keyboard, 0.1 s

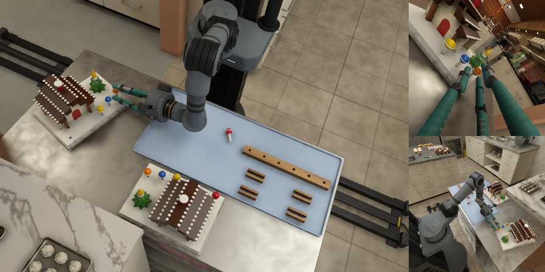R -216 948 744, -88 19 44, -18 -98 7, 33. Base. Camera 1008, 7 85 52, 100 -8 0

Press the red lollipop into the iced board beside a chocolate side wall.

> d2 r1 s1
